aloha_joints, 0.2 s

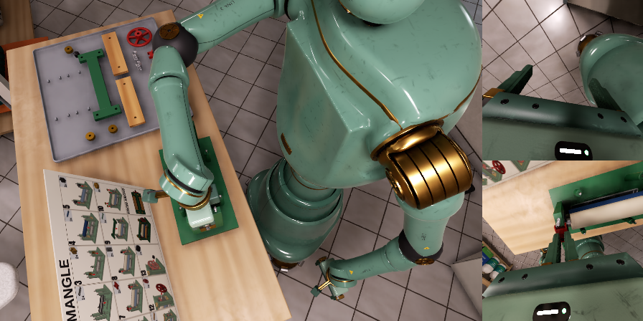R joints 89 -7 -91 77 121 -107 121, 408 108 1032, -3 1 -100, -6 -100 0, 9. L joints -18 21 -19 55 30 -33 14, 75 344 521, 1 0 -100, 0 -100 0, 110. Torso joints 397. Base. Camera 402 331 1765, -15 -39 -91, -94 35 1
[-0.322, 0.360, -0.325, 0.967, 0.530, -0.568, 0.249, 1.00, 1.557, -0.116, -1.584, 1.343, 2.109, -1.875, 2.116, 0.08, 0.397, 0.000, 0.000, 0.000]

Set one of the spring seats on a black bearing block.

[-0.322, 0.360, -0.325, 0.967, 0.530, -0.568, 0.249, 1.00, 1.541, -0.117, -1.590, 1.337, 2.090, -1.865, 2.108, 0.05, 0.397, 0.000, 0.000, -0.001]
